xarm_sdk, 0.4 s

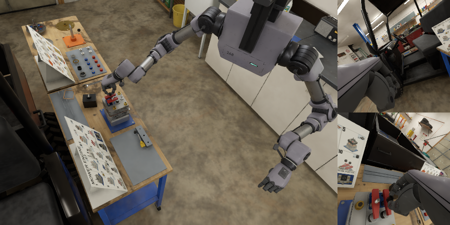R 415 -583 221, 0 0 -100, 52 -86 0, 2, tips 14 34 124, 21 58 125, 5 45 63, -12 43 56, -28 40 51. L 435 359 280, 32 -14 -94, -94 9 -34, 0, tips 21 -44 80, 20 -47 125, 5 -44 74, -11 -40 66, -27 -37 60. Base. Camera 1036 167 1256, -55 -30 -78, -57 81 9
right.set_servo_cartesian([415.2, -582.8, 221.4, -179.7, 0.1, 31.2])
right.set_gripper_position(19)
right.move_thumb(14.0, 34.2, 123.9)
right.move_index(21.4, 58.0, 125.1)
right.move_middle(5.0, 44.7, 62.7)
right.move_ring(-11.8, 43.0, 55.8)
right.move_little(-27.7, 40.1, 50.7)
left.set_servo_cartesian([435.5, 358.9, 279.8, -160.1, -5.8, -97.8])
left.set_gripper_position(0)
left.move_thumb(21.1, -44.3, 80.3)
left.move_index(20.4, -47.4, 124.6)
left.move_middle(5.0, -43.5, 74.1)
left.move_ring(-11.3, -40.2, 66.1)
left.move_little(-26.9, -37.2, 59.9)
base.move(0.0, 0.0, 0.0)

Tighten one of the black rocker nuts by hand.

right.set_servo_cartesian([414.3, -581.2, 220.3, -179.8, 0.4, 10.5])
right.set_gripper_position(0)
right.move_thumb(16.7, 41.0, 122.3)
right.move_index(20.9, 52.4, 122.9)
right.move_middle(5.0, 44.7, 64.2)
right.move_ring(-11.6, 42.4, 56.0)
right.move_little(-27.5, 40.0, 50.8)
left.set_servo_cartesian([435.5, 358.8, 279.8, -160.1, -5.9, -97.9])
left.move_thumb(21.1, -44.8, 80.7)
left.move_index(20.5, -47.3, 125.0)
left.move_middle(5.0, -43.5, 74.0)
left.move_ring(-11.3, -40.2, 66.0)
left.move_little(-27.0, -37.2, 59.8)
base.move(0.2, -0.1, 0.0)
